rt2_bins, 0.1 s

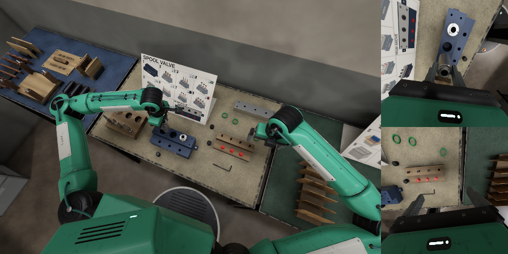R 504 -282 233, 0 0 -100, 0 -100 0, 110. L 481 161 197, 0 0 -100, -100 0 0, 36. Base. Camera 209 -113 942, 36 18 -92, 31 -95 -7

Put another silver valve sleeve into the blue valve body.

0 128 127 128 128 128 128 0 127 122 122 128 128 124 194 128 128 128
